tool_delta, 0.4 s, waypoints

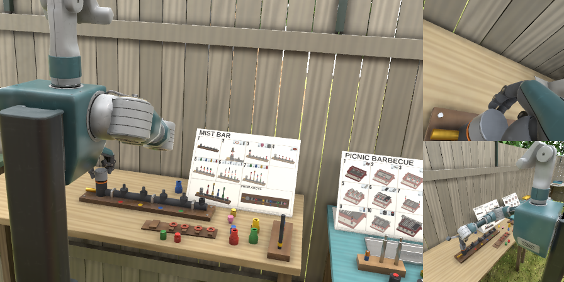R -396 632 1520, 0 100 0, 59 0 81, 57, tips 15 11 124, 23 83 125, 6 83 125, -10 40 66, -21 39 59. Base. Camera 745, 2 30 95, 100 -5 0

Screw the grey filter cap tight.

R499501500500500430499t500500500i500500500m500500500r500500500l500500500 B500500500
